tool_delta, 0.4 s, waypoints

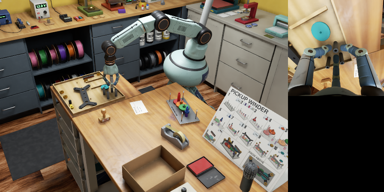R -196 961 1543, 1 100 1, 94 -1 -35, 26, tips 0 -21 147, 19 11 147, -18 11 146. Base. Camera 1824, 0 56 83, 100 -1 0

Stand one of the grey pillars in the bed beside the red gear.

R499501513500500500499i500500500m500500500
